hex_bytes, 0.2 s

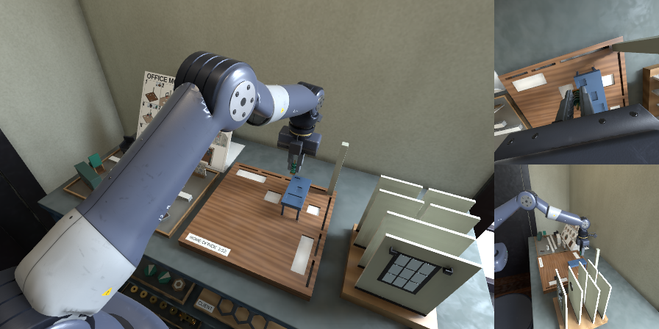R 149 518 600, -1 100 0, 91 1 -40, 14. Base. Camera 660, 1 65 76, 100 -1 0

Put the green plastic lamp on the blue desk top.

81D8758397EE806800E64800800800
